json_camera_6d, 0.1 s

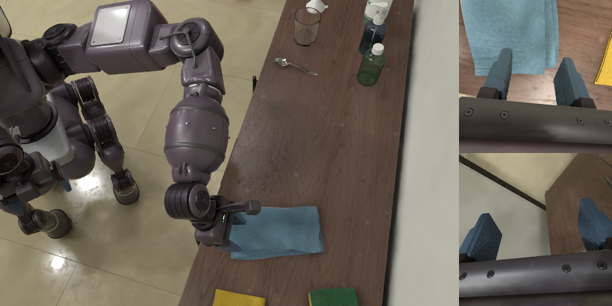R -401 85 832, 5 52 85, 88 -42 20, 94. L 10 180 863, 52 51 68, -20 85 -48, 52. Camera 1691, -5 -52 -85
{"right": {"position": [-0.401, 0.085, 0.832], "rotation": [-0.464, -0.745, 0.479, 0.885, -0.421, 0.201], "gripper": 0.094}, "left": {"position": [0.010, 0.180, 0.863], "rotation": [0.828, -0.115, -0.549, -0.202, 0.852, -0.483], "gripper": 0.052}}

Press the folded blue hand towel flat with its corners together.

{"right": {"position": [-0.401, 0.085, 0.832], "rotation": [-0.464, -0.745, 0.479, 0.885, -0.421, 0.201], "gripper": 0.094}, "left": {"position": [0.017, 0.185, 0.863], "rotation": [0.798, 0.008, -0.602, -0.345, 0.825, -0.447], "gripper": 0.062}}
